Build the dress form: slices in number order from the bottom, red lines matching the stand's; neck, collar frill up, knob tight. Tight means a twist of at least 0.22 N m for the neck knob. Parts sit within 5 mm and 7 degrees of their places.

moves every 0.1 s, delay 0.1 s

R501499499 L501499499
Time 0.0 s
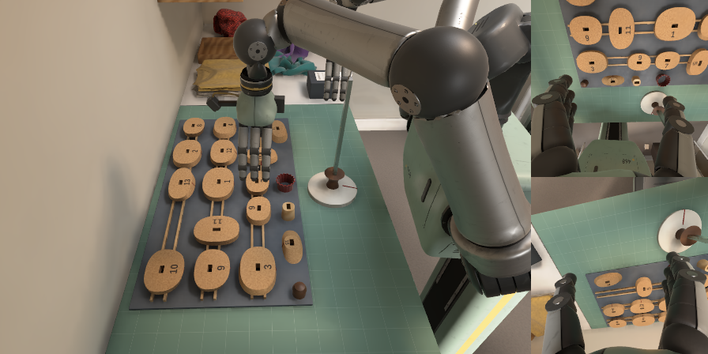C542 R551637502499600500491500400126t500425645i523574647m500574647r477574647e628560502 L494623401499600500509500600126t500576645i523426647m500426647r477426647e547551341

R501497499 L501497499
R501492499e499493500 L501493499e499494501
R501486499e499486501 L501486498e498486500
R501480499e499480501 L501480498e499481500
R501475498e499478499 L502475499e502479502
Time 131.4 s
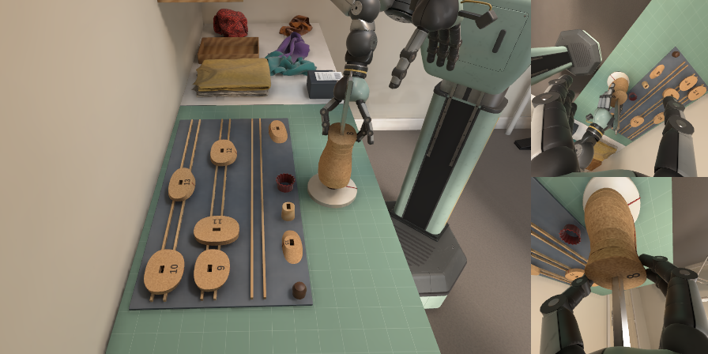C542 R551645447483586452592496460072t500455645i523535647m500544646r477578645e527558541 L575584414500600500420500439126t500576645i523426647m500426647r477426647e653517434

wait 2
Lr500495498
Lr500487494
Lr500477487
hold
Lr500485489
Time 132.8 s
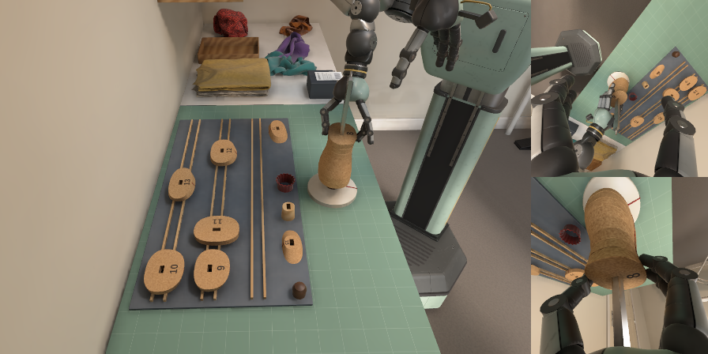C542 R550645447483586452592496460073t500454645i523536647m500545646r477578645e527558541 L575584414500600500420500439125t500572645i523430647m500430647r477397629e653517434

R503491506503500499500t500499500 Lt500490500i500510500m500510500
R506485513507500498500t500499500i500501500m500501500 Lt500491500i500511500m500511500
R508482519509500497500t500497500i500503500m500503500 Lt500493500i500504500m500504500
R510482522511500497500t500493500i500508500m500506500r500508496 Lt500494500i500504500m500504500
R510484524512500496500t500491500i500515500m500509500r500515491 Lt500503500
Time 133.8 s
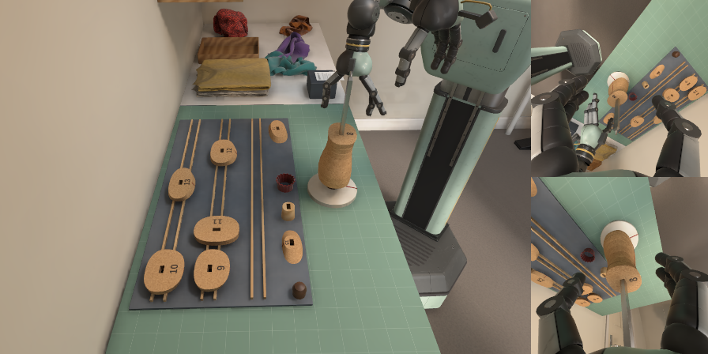C542 R554633463492596474593498464108t500438645i523561647m500564647r477599632e531549547 L575584414500600500420500439094t500558645i523446647m500446647r477398629e653517433

R491477513504485499500t500491501i500511500m500509500r500503498 L507503498501499501500t500500499i500499500m500499500r500500501
R494474514504484499500t500496501m500505500 L512508494502497501500t500502499r500499499
R497471513505483500500t500495499e511483511 L521517487503494503500
R501471511505484501500i500501500e515476507 L529525482504492504500t500502500r500499499
R505470509505484501500t500497499e517474504 L535530479504491504500r500496496
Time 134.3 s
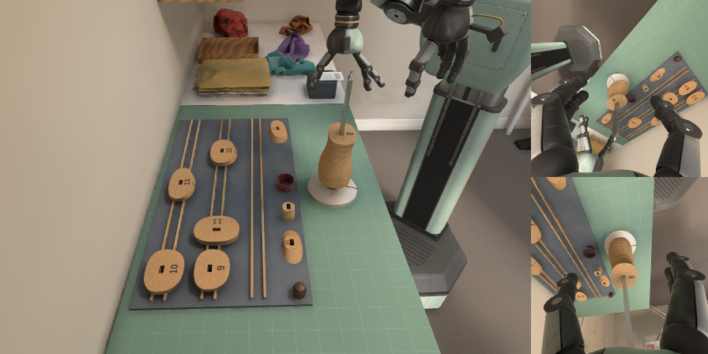C542 R550620471500598481600498493126t500426645i523574647m500574647r477603629e534546557 L581590410497600503425500434092t500556645i523446647m500446647r477401632e659517424

R507470509505484501500e517475501 L536532479505491504500r500496496
R508470510505484501500e515478498 L535533480505491505500
R509471510505484501500e514481495 L535533480504490505500r500496496
R511471508505484501500e515481493 L536533480504490505500r500496496
R513471507505484501500e521475493 L536533479504490506500
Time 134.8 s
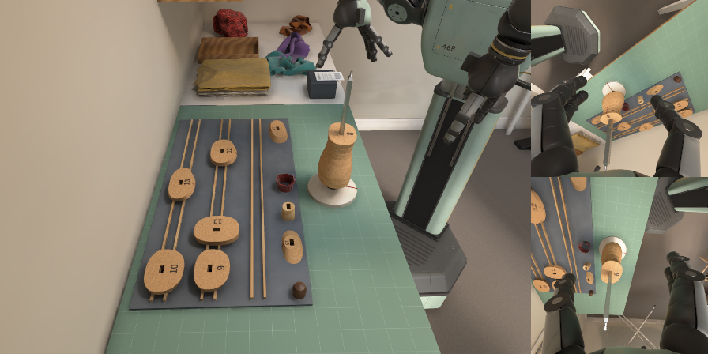C542 R554604476503599490597499523126t500424645i523574647m500574647r477603629e542534558 L599608399487599510438500422093t500556645i523446647m500446647r477400632e683528399

R515471506505484502500e526472494 L536533479504490506500
R516472505504484503500e525474493 L536533479504490506500
R516475505504485502500e522479492 L535533480504490506500e545539482
R514477505503486502500 L535533479503490505500e545544485
R511482504502491501500 L534533479503490506500e545547491
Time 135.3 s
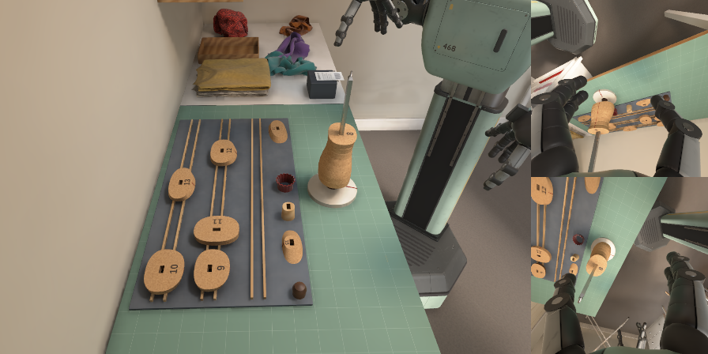C542 R562589479501600499586500551126t500424645i523574647m500574647r477603629e555521556 L618627387473595514454501411093t500557645i523446647m500446647r477400632e709546386

R508487503e515489498 L534532480503490506500e544544497
R504493502501499500500e510493499 L534532481502490506500e543544503
L534533480501490506500e542544508
R500500502 L534533480502490506500
L533532480502490506500
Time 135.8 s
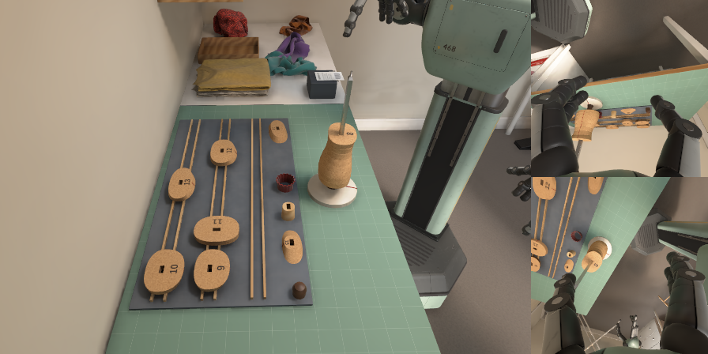C542 R565584479500600501583500556126t500424645i523574647m500574647r477603629e561517556 L637646374460591513471501404093t500557645i523446647m500446647r477400632e735572385

L533532481501490506500
L534533481501490507500
L532530482500491507500
L529527483500492506500
L521521488500494503500
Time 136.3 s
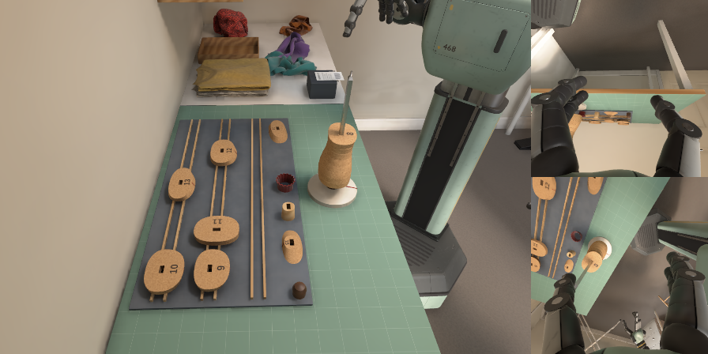C542 R565584479500600501583500556126t500424645i523574647m500574647r477603629e561517556 L655664363447585507489501401093t500557645i523446647m500446647r477400632e753590397

L513513493500497501500
L505504497
hold
hold
L500499502
hold
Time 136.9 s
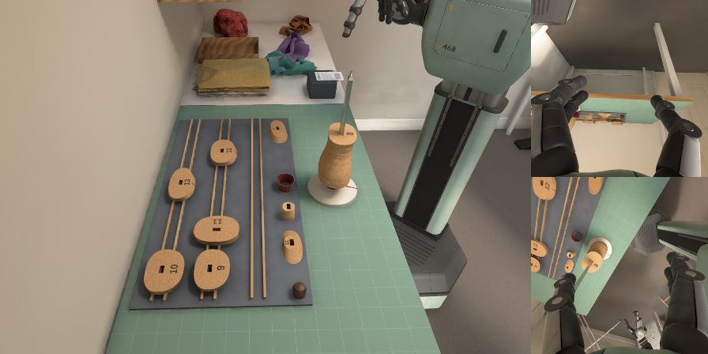C542 R564585479500600501583500556126t500424645i523574647m500574647r477603629e561517555 L659669360446584505493501400093t500557645i523446647m500446647r477400632e757593400

hold
R499500502 L499499502
R498500503 L498498502
R498500504 L498498502
hold
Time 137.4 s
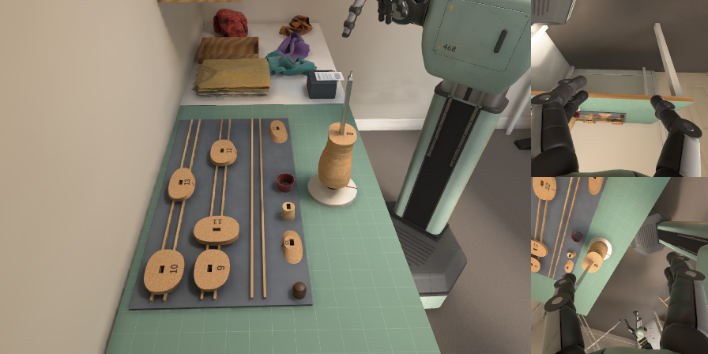C542 R564585480500600501583500556126t500424645i523574647m500574647r477603629e561517556 L659669360446584505493501400093t500557645i523446647m500446647r477400632e757593400

hold
hold
hold
B501503496
B503507490
B505512483
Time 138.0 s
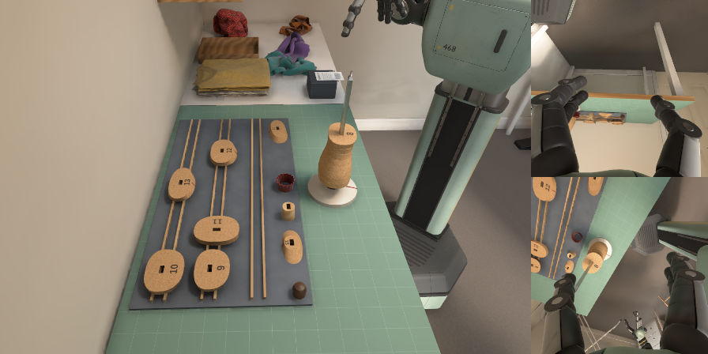C542 R564585480500600501583500555126t500424645i523574647m500574647r477603629e561517556 L658669360446584505492501400093t500557645i523446647m500446647r477400632e757593400

B507517476
B509523469
B512527462
B514531455
B516535449
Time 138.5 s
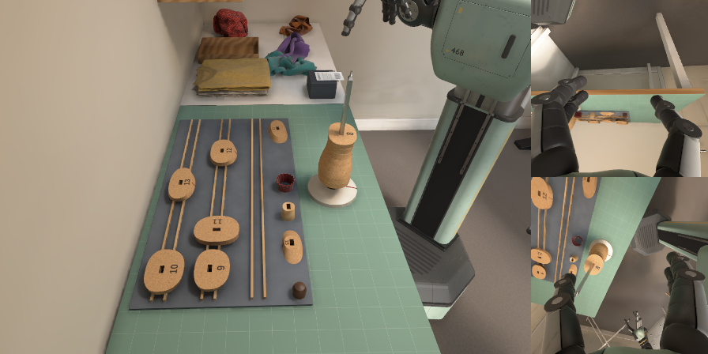C542 R566585480500600501589500545126t500424645i523574647m500574647r477603629e570517556 L645669350447584512481501402093t500557645i523446647m500446647r477400632e749593380

B518539445
B520542440
B522546433
B523548430
B525551427
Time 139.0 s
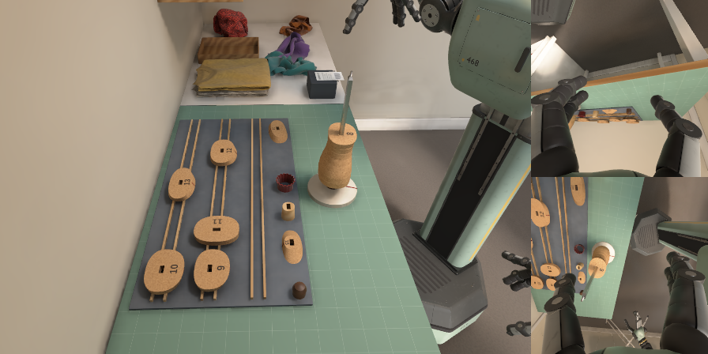C542 R568585479500600501597500524126t500424645i523574647m500574647r477603629e589517552 L616669334451584524459501409093t500557645i523446647m500446647r477400632e725593342

B526554423
B526554422
B527555419
B528556418
R500500503 B529558415
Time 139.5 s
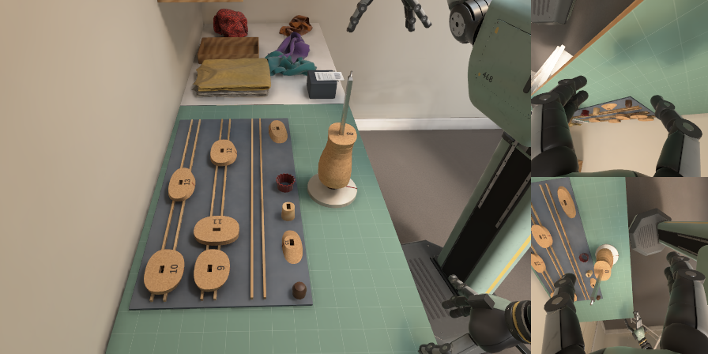C542 R571585477500600501600500497126t500424645i523574647m500574647r477603629e613517541 L579669325459584536436502423093t500557645i523446647m500446647r477400632e682593300

B528557417
B528558417
B528557417
B527555420
B526553424
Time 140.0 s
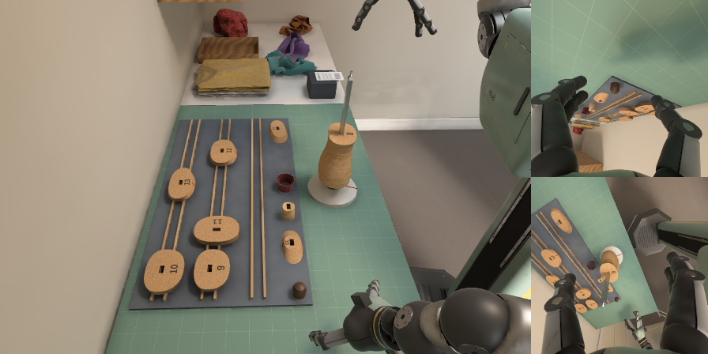C542 R574585474501600501593500463126t500424645i523574647m500574647r477603629e634517522 L529669328474584548413501450093t500557645i523446647m500446647r477400632e623593272

B524550427
B523548430
B522547432
B520543438
B518539444
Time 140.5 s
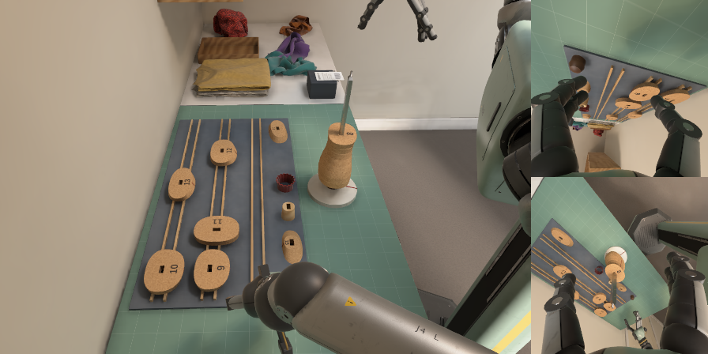C542 R576585472501600500581500441126t500424645i523574647m500574647r477603629e646517501 L496669342486584553404501473093t500557645i523446647m500446647r477400632e567593263

B517536449
B515532454
B512527462
B510523467
B507517475
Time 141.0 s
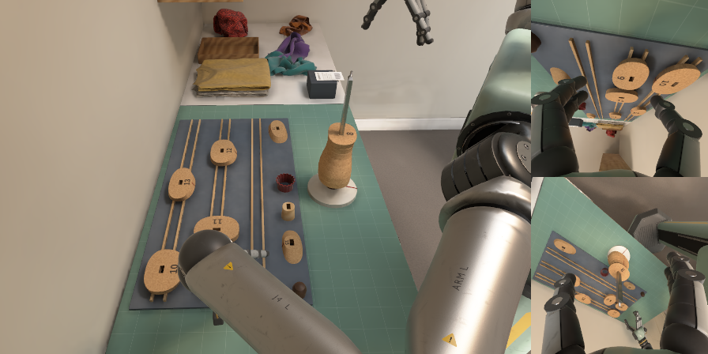C542 R576585469501600500568500426126t500424645i523574647m500574647r477603629e651517485 L472669358497584554400501493093t500557645i523446647m500446647r477400632e528593266

B505513481
B503508488
B502504495
hold
hold
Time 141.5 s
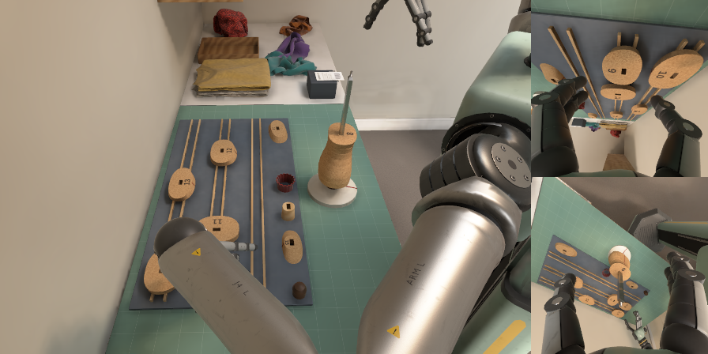C542 R576585469501600500564500423126t500424645i523574647m500574647r477603629e652517479 L466669362500584555400501498093t500557645i523446647m500446647r477400632e516593269

hold
hold
hold
hold
hold
hold
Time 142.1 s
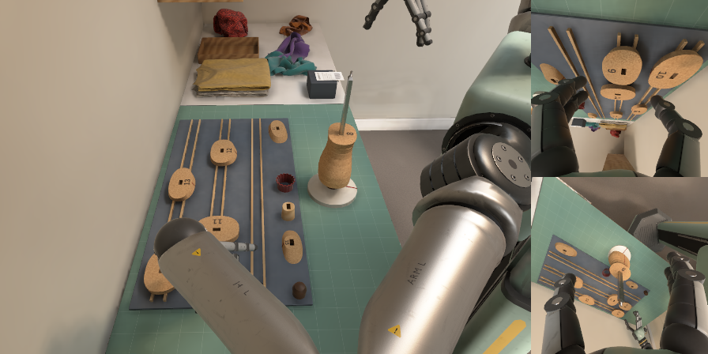C542 R576585469501600500564500423126t500424645i523574647m500574647r477603629e651517479 L466669362500584555400501498093t500557645i523446647m500446647r477400632e516593269

hold
L501504501
L501512502
L501523503
L501531505
L501532506
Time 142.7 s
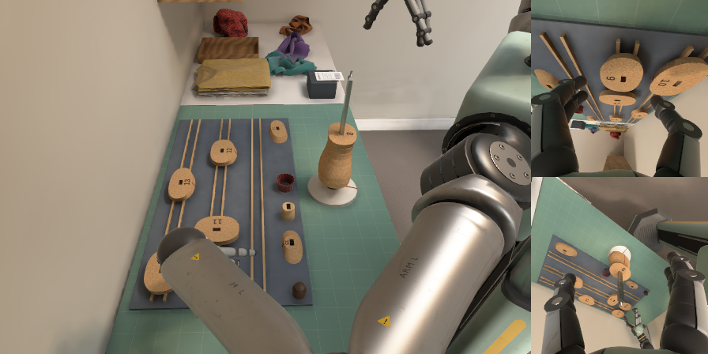C542 R576585469501600500564500423126t500424645i523574647m500574647r477603629e652517479 L466677363500584554400501498093t500557645i523446647m500446647r477400632e514592270

L501528507
L501521506
L501513504e494502507
L502505502
hold
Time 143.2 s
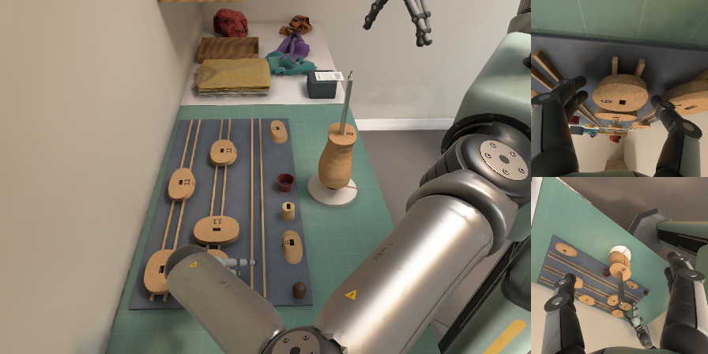C542 R576585469501600500564500423126t500424645i523574647m500574647r477603629e652517479 L466689366500584554400501498093t500557645i523446647m500446647r477400632e508591275

L501498500
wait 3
L501499500
hold
hold
L501500501t500496500i500502500m500502500r500497497
Lt500493500i500506500m500506500
Lt500490500i500509500m500509500
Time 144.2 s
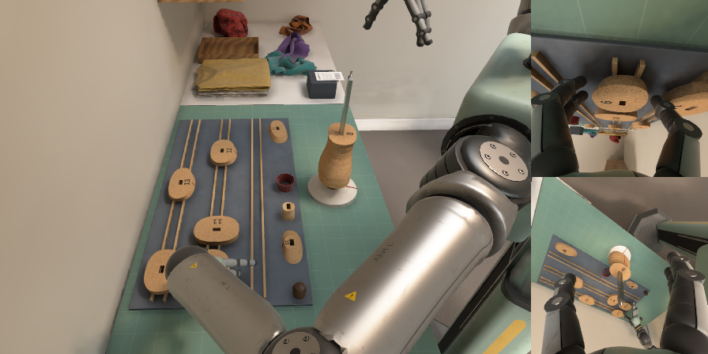C542 R576585469501600500564500423126t500424645i523574647m500574647r477603629e652517479 L466689366500584554400501498093t500556645i523446647m500446647r477400632e508591275

Lt500490500i500511500m500511500r500497497
L501499500i500511500m500511500
Lt500503500i500500499m500501500
Lt500496501i500502500m500506500r500499499
Lt500488500i500505500m500511500r500502502
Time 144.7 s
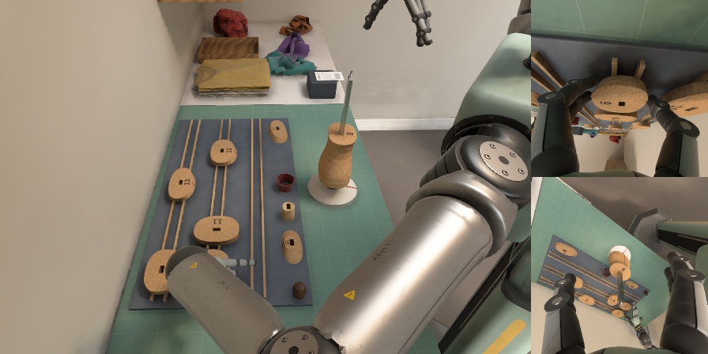C542 R576585469501600500564500423126t500424645i523574647m500574647r477603629e652517479 L466689366500584554400501498080t500550645i523457647m500453647r477401633e508591275

Lt500485499i500508499m500512499r500505504
Lt500482498i500512498m500517498r500506504e501503501
Lt500483498i500510499m500519498r500506504
Lt500483498m500520498r500505504
Lr500507504
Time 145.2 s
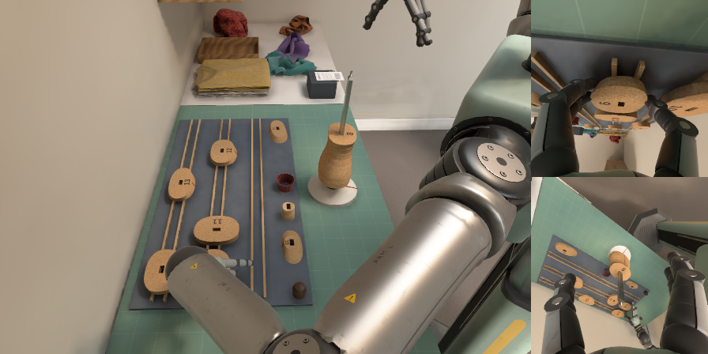C542 R576585469501600500564500423126t500424645i523574647m500574647r477603629e652518478 L466689366500584554400501498076t500547645i523463646m500453647r477409638e508592275

L501498500
L501492500
L501483501r500504502
L503470504r500505502
L504459507
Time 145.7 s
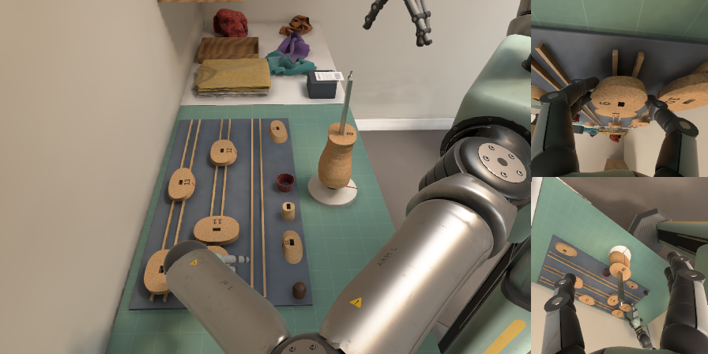C542 R576585469501600500564500423126t500424645i523574647m500574647r477603629e652518478 L466685367500584554400501497076t500547645i523463646m500453647r477417643e509592274

L507453514r500504502
L510453521500501500500
L512455526
L514456530500501500500
L515459530500501500500
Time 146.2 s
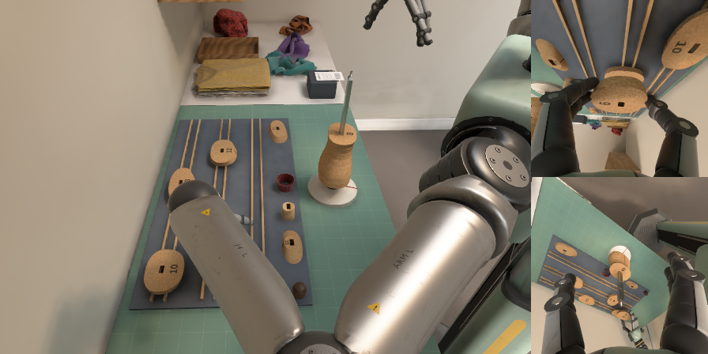C542 R576585469501600500564500423126t500424645i523574647m500574647r477603629e652518478 L470660377500584555400501498076t500547645i523463646m500453647r477422645e510590274

L516458530500502500500
L518458530
L519459529
L521459529499501500500
L522460528500502500500
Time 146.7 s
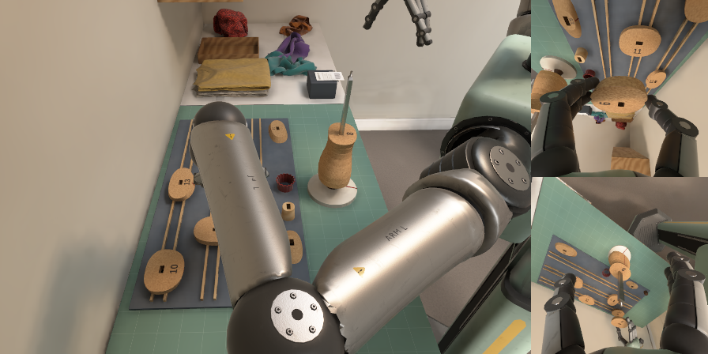C542 R576585469501600500564500423126t500424645i523574647m500574647r477603629e651518478 L478640392500584555400501500076t500547645i523463646m500453647r477422645e503582282

L524460527
L525460525500501500500
L528460525
L530462523500501500500
L532464521500502500500
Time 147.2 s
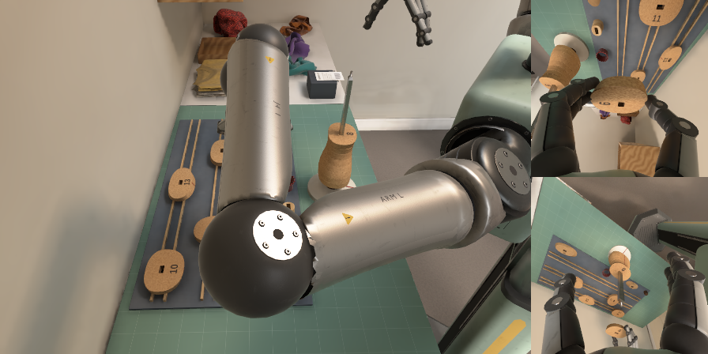C542 R576585469501600500564500423126t500424645i523574647m500574647r477603629e652518478 L493616408501584555400501502076t500547645i523463646m500453647r477422645e497569294

L535465521
L537468521
L539471521500501500500
L541476521
L542479522500502500500
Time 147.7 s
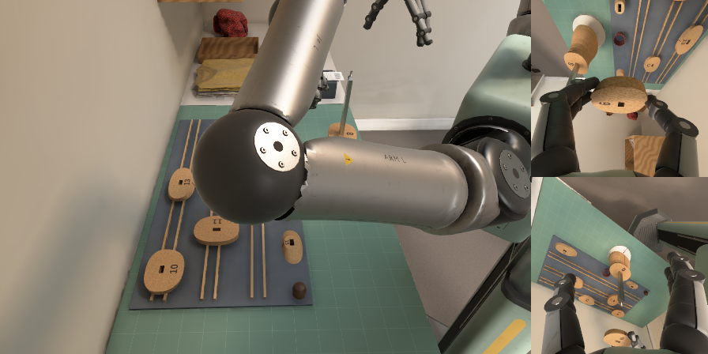C542 R576585469501600500564500423126t500424645i523574647m500574647r477603629e652518478 L510600418502584554400501504076t500547645i523463646m500453647r477422645e495556308

L543484523
L544488523
L543493523
L543497523500501499500e506479537
L542500522501502499500e509481537
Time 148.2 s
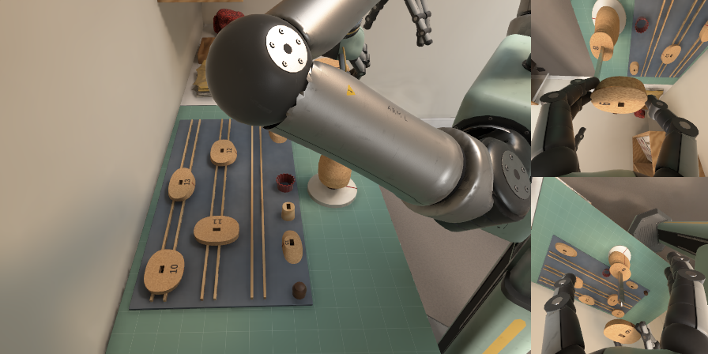C542 R576585469501600500564500423126t500424645i523574647m500574647r477603629e652518478 L536592432503584554400501505075t500547645i523463646m500453647r477422645e497543327

L538502520
L529502514
L519501508
L509500503
hold
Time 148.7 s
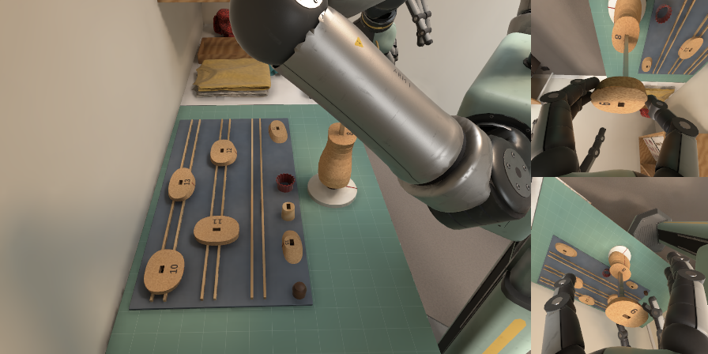C542 R577585469501600500564500423126t500424645i523574647m500574647r477603629e652517479 L552593441505584554400501507075t500547645i523463646m500453647r477422645e502535343

hold
hold
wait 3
L500500498
hold
hold
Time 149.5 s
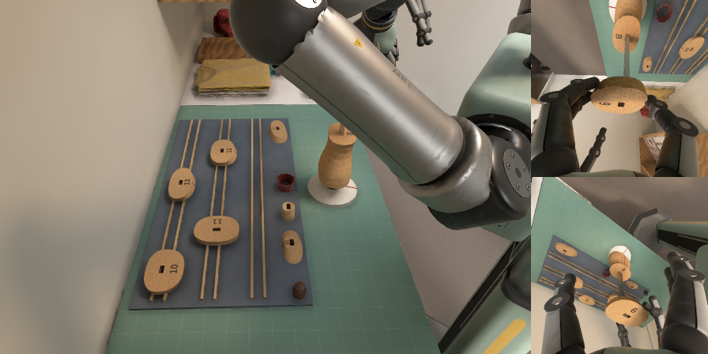C542 R577585469501600500564500423126t500424645i523574647m500574647r477603629e652517479 L552593441505584555400501507075t500547645i523463646m500453647r477422645e502535343

hold
L499501503
L497504506500499501500
L497508505
L499511503500499500500
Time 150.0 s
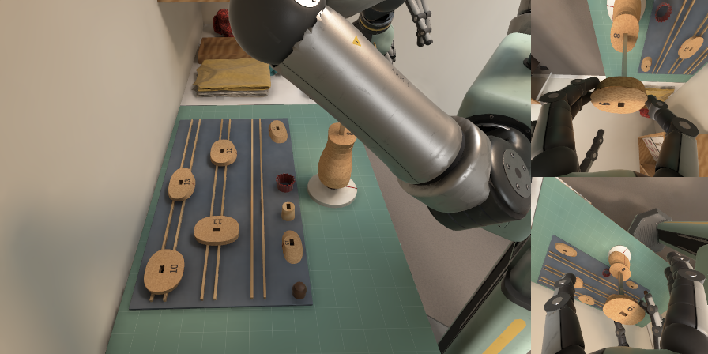C542 R576585469501600500564500423126t500424645i523574647m500574647r477603629e652517479 L551595442504584555400501506075t500547645i523463646m500453647r477422645e502535345

L500513501
L500514499
L501514498
L501515498
L502523500t500481498i500506499m500520498r500501500e495508506
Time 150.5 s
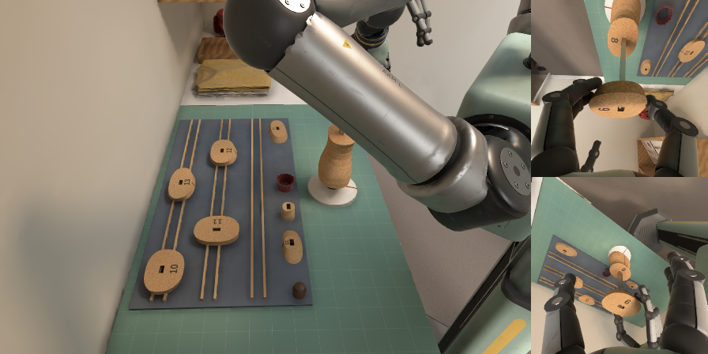C542 R576585469501600500564500423126t500424645i523574647m500574647r477603629e652517479 L550602443503584554400501505070t500545645i523469646m500457646r477422645e500538347

L502531500t500481497i500507498m500519498e494511509
L502539500t500502501i500493501m500495501r500476484e491517513
L501545499t500509502i500490502m500489502r500475484e489523516
L500549499t500510502r500482488e489526517
L500548499i500495500r500491493e489527517
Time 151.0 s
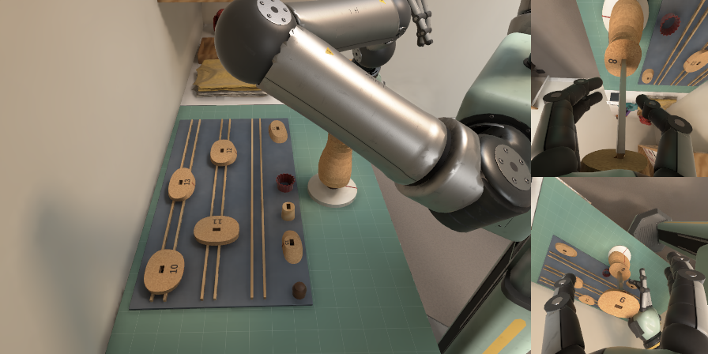C542 R577585469501600500564500423126t500424645i523574647m500574647r477603629e652517479 L550623443504584554400501505053t500536645i523466647m500465646r477402633e496546353

L500540500r500498498e491524515
L501530499r500498498
L501519499
L501510498
L501504498
